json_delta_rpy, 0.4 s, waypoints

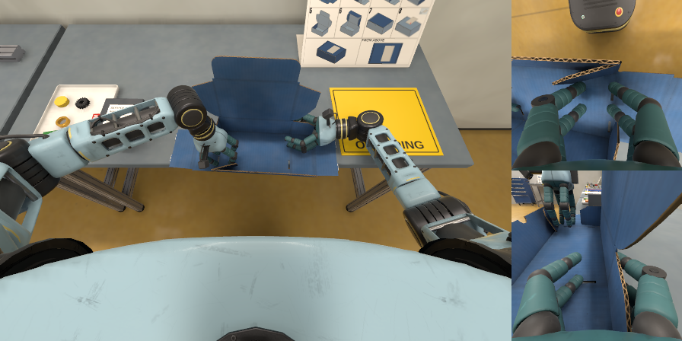R 490 -108 850, 9 95 -29, 100 -8 3, 40, tips 19 -28 131, 19 28 131, -19 28 131, -19 -29 131. L 409 95 850, -1 -21 -98, 6 98 -21, 30, tips 19 23 131, 19 -23 131, -19 -23 131, -19 23 131. Base. Head 0 66. Camera 110 0 1419, 41 0 -91, 0 -100 0

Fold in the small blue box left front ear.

{"right": {"position": {"x": -1.1, "y": -0.1, "z": -8.6}, "rotation": {"roll": -0.9, "pitch": -0.8, "yaw": 0.1}, "grip": 0.22, "thumb": {"thumb_x": 0.0, "thumb_y": 0.1, "thumb_z": 0.0}, "index": {"index_x": 0.0, "index_y": -6.0, "index_z": -0.6}, "middle": {"middle_x": 0.0, "middle_y": -0.7, "middle_z": 0.6}, "ring": {"ring_x": 0.0, "ring_y": -2.7, "ring_z": 0.6}}, "left": {"position": {"x": 1.3, "y": 7.3, "z": 0.1}, "rotation": {"roll": -0.7, "pitch": 0.0, "yaw": 0.0}, "grip": 0.28, "thumb": {"thumb_x": 0.0, "thumb_y": -0.6, "thumb_z": 0.0}, "index": {"index_x": 0.0, "index_y": -1.2, "index_z": 0.5}, "middle": {"middle_x": 0.0, "middle_y": 0.4, "middle_z": 0.1}, "ring": {"ring_x": 0.0, "ring_y": -0.2, "ring_z": -0.1}}, "base": {"forward": 0.0, "left": -0.1, "turn_left": 0.0}}
